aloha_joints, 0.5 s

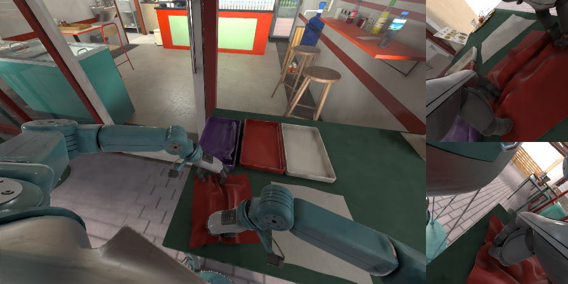R joints 61 16 -87 111 67 -60 -21, 265 75 15, 0 0 -100, -36 93 0, 0, tips 15 44 122, 17 58 125, 5 55 124. L joints 55 61 -73 116 70 -43 -12, 411 185 14, 0 0 -100, -45 89 -1, 52, tips 15 -15 124, 21 -82 125, 4 -82 125. Torso joints 299. Base. Head 28 46. Camera 142 37 535, 61 33 -72, 47 -88 0
[0.960, 1.072, -1.275, 2.031, 1.229, -0.754, -0.216, 0.54, 0.015, -0.015, 0.124, 0.021, -0.082, 0.125, 0.004, -0.082, 0.125, 1.067, 0.279, -1.527, 1.946, 1.164, -1.054, -0.363, 0.00, 0.015, 0.044, 0.122, 0.017, 0.058, 0.125, 0.005, 0.055, 0.124, 0.299, 0.000, 0.000, 0.000, 0.489, 0.804]

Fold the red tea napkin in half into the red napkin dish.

[0.950, 1.087, -1.278, 2.030, 1.240, -0.742, -0.234, 0.80, 0.015, 0.002, 0.124, 0.021, -0.089, 0.125, 0.004, -0.092, 0.125, 1.066, 0.277, -1.528, 1.942, 1.163, -1.053, -0.365, 0.00, 0.019, 0.066, 0.111, 0.020, 0.038, 0.116, 0.005, 0.046, 0.120, 0.299, 0.000, 0.000, 0.000, 0.490, 0.804]
